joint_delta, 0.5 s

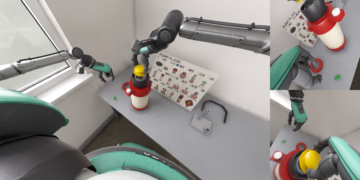R joints 101 19 -91 99 78 -57 29, 451 123 1059, 2 0 -100, 56 83 1, 48, tips 15 13 124, 24 76 126, 6 77 125, -10 42 56, -22 41 51. L joints 36 83 -44 105 108 -52 -48, 435 333 922, 0 0 -100, -56 83 0, 17, tips 15 -25 124, 16 -69 125, 6 -44 74, -10 -40 66, -22 -39 60. Torso joints 295. Base. Head 19 48. Camera 106 26 1344, 58 22 -79, 32 -95 -2

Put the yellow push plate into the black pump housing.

R484505486511475514512485t502523496i498488498m500488497r500500500l501499501 L500499500499500500500501t500500500i500500500m500500499r500500500l500500500
